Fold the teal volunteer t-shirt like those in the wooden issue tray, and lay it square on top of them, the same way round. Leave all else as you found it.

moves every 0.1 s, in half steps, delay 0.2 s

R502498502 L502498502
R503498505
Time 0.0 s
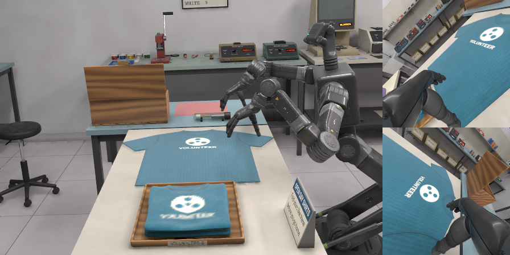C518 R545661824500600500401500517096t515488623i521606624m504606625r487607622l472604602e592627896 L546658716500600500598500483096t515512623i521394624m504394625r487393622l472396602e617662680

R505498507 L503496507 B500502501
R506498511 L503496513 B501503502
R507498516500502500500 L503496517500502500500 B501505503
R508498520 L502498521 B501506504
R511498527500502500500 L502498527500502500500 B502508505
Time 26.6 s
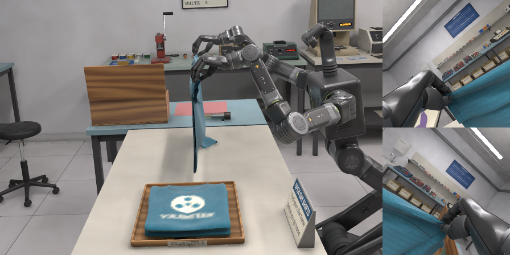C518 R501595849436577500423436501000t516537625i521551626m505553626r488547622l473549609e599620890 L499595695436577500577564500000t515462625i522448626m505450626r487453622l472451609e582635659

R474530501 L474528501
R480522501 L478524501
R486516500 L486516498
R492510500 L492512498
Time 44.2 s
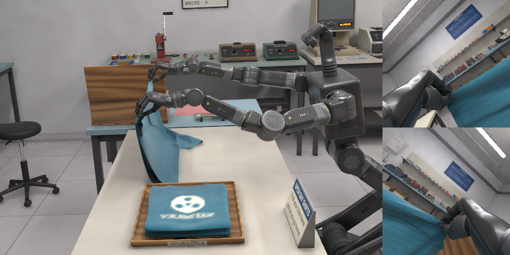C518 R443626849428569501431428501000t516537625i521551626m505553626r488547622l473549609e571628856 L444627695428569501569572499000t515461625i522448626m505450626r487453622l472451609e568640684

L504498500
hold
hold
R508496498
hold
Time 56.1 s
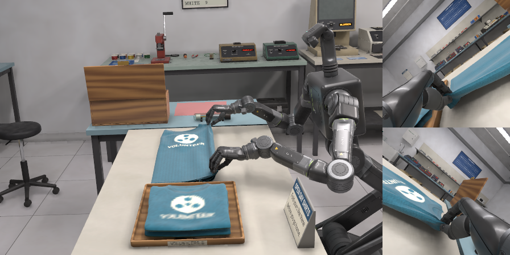C518 R515686849438579500421438501000t516537625i521551626m505553626r488547622l473549609e630699870 L513686695438579500579562499000t515462625i522448626m505450626r487453622l472451609e624679647

hold
hold
hold
hold
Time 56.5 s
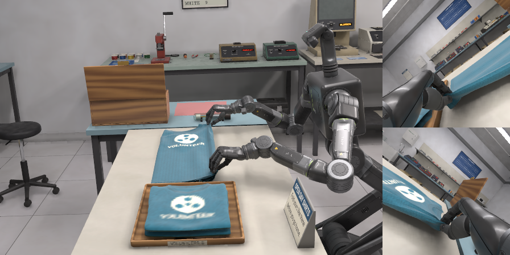C518 R515686849438579500421438501000t516537625i521551626m505553626r488547622l473549609e630699870 L513686695438579500579562499000t515462625i522448626m505450626r487453622l472451609e624679647

hold
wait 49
R502500500500500498500 L504500500500500498500
R504502500500500496500 L504502500500500494500
R506504500500500492500 L506504500500500492500
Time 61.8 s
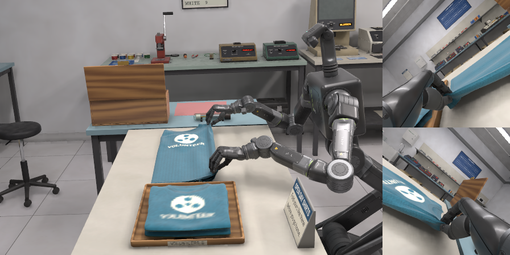C518 R515686849438579500421438501000t516537625i521551626m505553626r488547622l473549609e630699870 L513686695438579500579562499000t515462625i522448626m505450626r487453622l472451609e624679647

R510504500500500490500e497484520 L508504498500500490500
R510506500500500488500e497478528 L512508500500500486500
R512508502500500486500e495474532 L512508500499500484500
R512510502499500484500e495476528 L512508502500500486500
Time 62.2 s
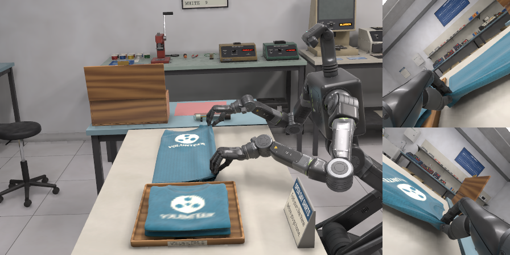C518 R516687848443582500418443501000t516537625i521551626m505553626r488547622l473549609e629698872 L514688694443582501582557499000t515462625i522448626m505450626r487453622l472451609e624677647

R510508502500500486500e495476526 L510506500500500488500
R508504500500500490500e495478522 L508504500500500490500
R506504500500500494500e497480520 L506502500
L504502500500500496500
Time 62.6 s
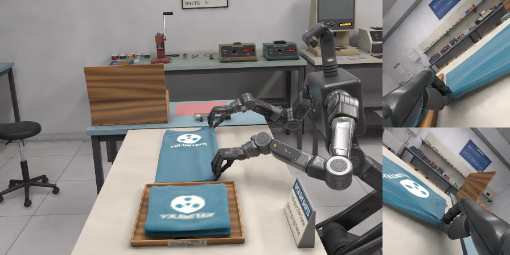C518 R518689849451587500413451501000t516537625i521551626m505553626r488547622l473549609e628693877 L516690695451587500587549499000t515462625i522448626m505450626r487453622l472451609e622675645

R502498500500500498500
R502498500
hold
hold
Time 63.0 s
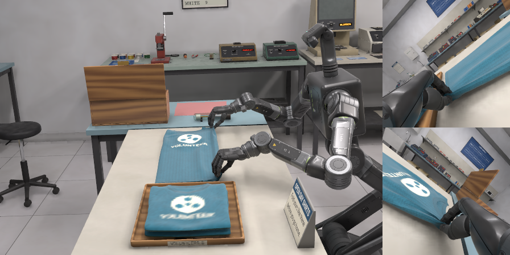C518 R519690848453588500412453501000t516537625i521551626m505553626r488547622l473549609e628691880 L517690695453588500588547500000t515462625i522448626m505450626r487453622l472451609e622674645

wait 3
Rt504536482 Lt505463481i496523489l500499500
Rt502524489i498489495m499496497r499507501l498506501 Lt503475488i498512495m499502497r499493501l499494501
Rt500502497i500507499m499511499r499519501l497518501 Lt501500498i499493500m499487500r499484501l498483501
Rt499485500i500521500m499520501r499527501l499525500 Lt500518500i500480500m499480501r499473502l499477501
Rt500480501i501520500m500517500r500517499l501521499 Lt500522500i499480500m500483500r500481500l501482500
Rt500479501i500519499m500514500r501508498 Lt500521500i498483498m500486499r502491499l502490499
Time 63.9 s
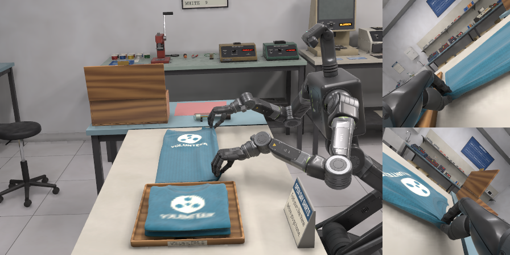C518 R519690848453588500412453501002t515538624i520554626m504555626r487554623l471555610e628691880 L517690694453588500588547500000t515460624i523446626m504446625r487447622l471445610e622674645

Rt500491500i500507499m500505499r501504499l501505499 Lt500508500i499492499m500493499r501495498l502493498
Rt500498500 Li499497499
Rt500502500i500499500 Lt500499500
Li500501500r500499500l500499500
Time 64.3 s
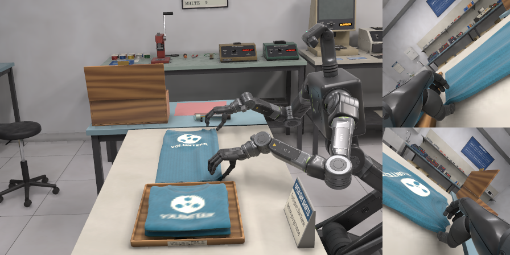C518 R519690848453588500412453501043t515518624i521576625m504575626r487572621l472576609e628691880 L517690694453588500588547500041t515482624i521426625m504426625r488428622l472426610e622674645

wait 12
R502496500 L502496500
R506492500 L508492500
R512486500 L514484500
R520480501 L520476499
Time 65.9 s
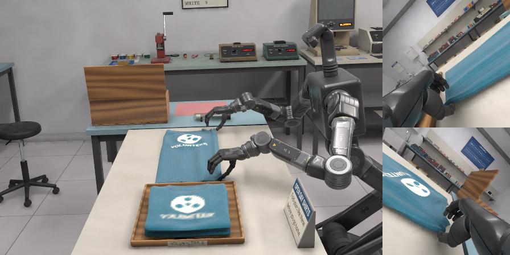C518 R519690848453588500412453501040t515519624i521575625m504575625r487574622l472577609e628691880 L517690694453588500588547500040t515481624i521426625m504425625r487425621l472423609e622674645

R524472501500500498500 L524470499500500498500
R526466499500500496500 L528464499500502496500
R528460499500500494500 L528458499500502494500
R526460499500500492500 L526456501500502490500
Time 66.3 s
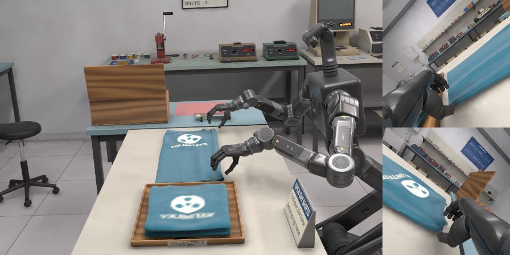C518 R522686849454589500411454501040t515519624i521575625m504575625r487575622l472577609e629689882 L521686694454589500589546499040t515481624i521426625m504425625r487425621l472423609e623672643

R522460499500500490500 L522458503500504486500
R518462495500500486500e470476511 L516460505497508482500
R516462493499500482500e460476507 L512462506497512480500
R512462492499500480500 L508464508499516480500
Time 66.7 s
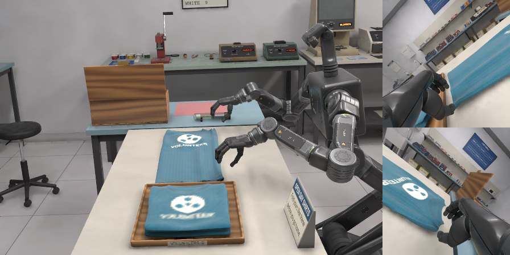C518 R527678848459591500409459501040t515519624i521575625m504575625r487575622l472577609e627684885 L526678695461592501592539497040t515481624i521426625m504425625r487425621l472423609e623666640

R510462492499500480500 L506464510499516480500
R510464492499500480500 L502464514497516480500
R510464490499500480500 L501466516497516482500
R508464488499500482500e454460501 L499468518497516484500
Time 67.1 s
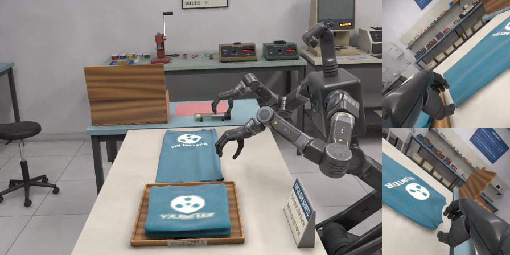C518 R530672847471596500404471501040t515519624i521575625m504575625r487575622l472577609e618679886 L528671697474596504596526487040t515481624i521426625m504425625r487425621l472423609e617661640

R508462486499500484500e458452507 L499470520495516484500
R509462484499500484500e462446509 L499468524495518484500
R507464482499500484500e460446507 L499470526496518486500
R505464480499498484500e460448501 L497470528496518486500
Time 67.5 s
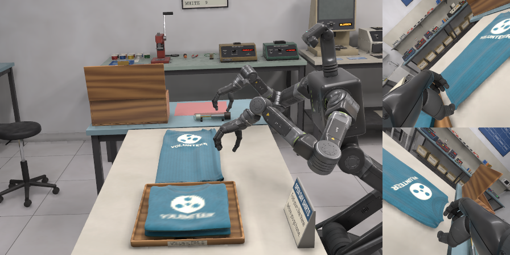C518 R532665844483599500401483501040t515519624i521575625m504575625r487575622l472577609e609671887 L528666700486599503596515476040t515481624i521426625m504425625r487425621l472423609e609659643

R505466478499500484500e462452499 L495474530496518488500
R505468478500500486500e464458493 L495476528496516490500
R503474482500500490500e470468491 L495480524496514492500
R503480484500500492500e478476495 L497484518498512492500
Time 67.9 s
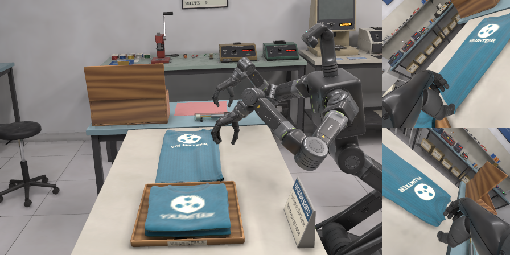C518 R533659840494600500400494501040t515519624i521575625m504575625r487575622l472577609e601661887 L527660706495600502593505464040t515481624i521426625m504425625r487425621l472423609e598657649

R504484488500500494500e486478496 L496488514498508494500
Re494486500 L500494508
R502494498
hold
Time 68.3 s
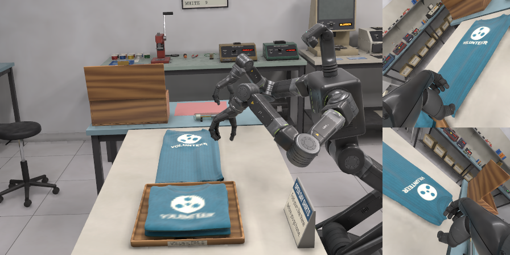C518 R533655837500600500400500501040t515519624i521575625m504575625r487575622l472577609e597655886 L526658709500600500590500457040t515481624i521426625m504425625r487425621l472423609e592655653

hold
hold
B503502499
B513506495
B528512489
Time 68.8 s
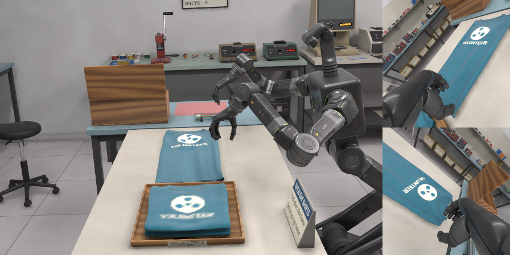C518 R533655837500600500400500501040t515519624i521575625m504575625r487575622l472577609e597654886 L526658710500600500590500457040t515481624i521426625m504425625r487425621l472423609e592655653

B541518484
L488506497 B550522480
B555523479
B554523479
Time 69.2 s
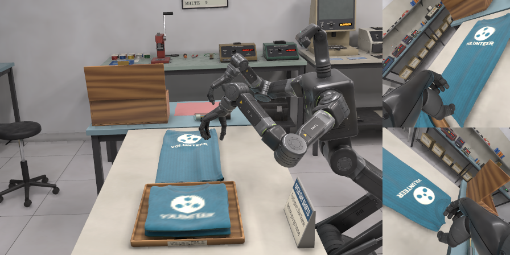C518 R524655836500600500400499504040t515519624i521575625m504575625r487575622l472577609e590655884 L512658709500600500589500454040t515481624i521426625m504425625r487425621l472423609e579655651

B548521481
B537516485
L510492501500502502500 B524510491
hold
